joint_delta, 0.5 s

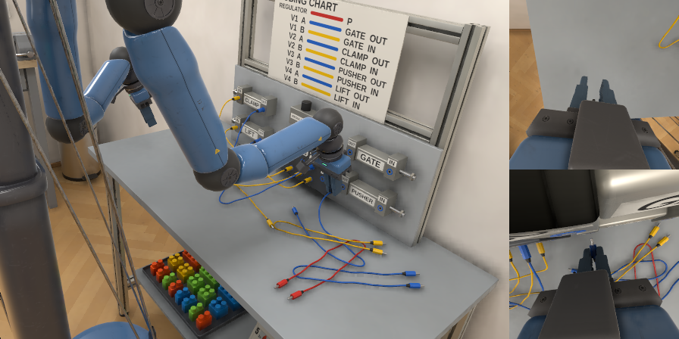R joints 3 18 86 1 -84 -3, 618 -237 102, 34 0 -94, 0 -100 0, 11. L joints 38 -8 122 15 -100 -45, 385 380 128, 34 -7 -94, -19 -98 0, 25. Torso joints 763. Base. Camera -245 -858 702, 59 65 -48, 77 -64 8

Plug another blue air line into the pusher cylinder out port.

R498521469499509501489 B500500500
